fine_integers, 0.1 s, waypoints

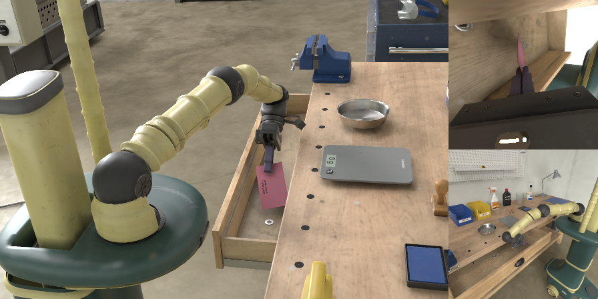R 263 467 95, 0 -75 -66, 0 -66 75, 1. Camera 505 -807 894, -24 84 -49, 97 23 -8
26305,46658,9505,22957,-45,-42,136

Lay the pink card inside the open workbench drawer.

26218,46652,8378,23041,-37,-60,0
